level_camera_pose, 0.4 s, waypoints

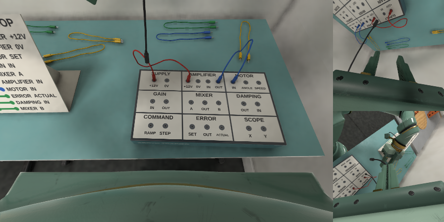R -34 -74 228, -70 71 -5, -67 -63 40, 2. L -143 143 285, 50 77 40, -73 13 67, 40. Base. Head 0 66. Camera 499, 0 91 40, 100 0 0
R491482307430571495433437540002 L464536321550577540427513567040 B500500500 E500500

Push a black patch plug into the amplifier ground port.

R492481307430571495433437540000 L465536321550577540427513567040 B476466485
